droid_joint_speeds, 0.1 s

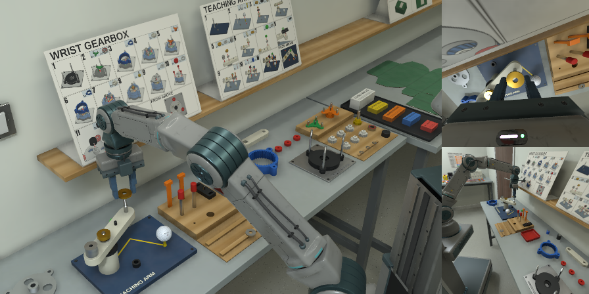R joints 30 39 -32 70 20 77 13, 459 -449 187, 0 0 -100, -96 -27 0, 38. Torso joints 430. Base. Camera 473 632 989, -21 -82 -54, -97 25 0

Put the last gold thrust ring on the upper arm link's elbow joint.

[0.00, 0.04, 0.02, 0.06, 0.02, -0.09, -0.01, 0.74, 0.000, 0.000, 0.000, 0.00]
